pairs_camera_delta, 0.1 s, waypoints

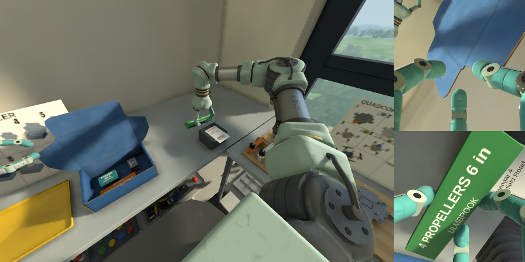R 23 -55 692, 0 74 68, 50 59 -64, 45, tips 0 -36 147, 23 16 145, -23 16 145. L -509 67 404, 59 -33 73, -46 61 65, 33, tips 0 24 146, 21 -12 146, -21 -12 147. Base. Head -38 42. Camera 1412, 0 -74 -67

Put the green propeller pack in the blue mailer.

R: position x=-66 y=+34 z=-36 rotation rx=-0.4 ry=+2.2 rz=+2.4 grip=-14 thumb thumb_x=+0 thumb_y=+10 thumb_z=-3 index index_x=+0 index_y=-6 index_z=-1 middle middle_x=+1 middle_y=-6 middle_z=-1 | L: position x=-1 y=+0 z=+0 grip=-1 thumb thumb_x=+0 thumb_y=+0 thumb_z=+0 index index_x=+0 index_y=+0 index_z=+0 middle middle_x=+1 middle_y=+0 middle_z=-1 | base forward=+0 left=+0 turn_left=+0.0 | head pan=+0.8 tilt=+0.0
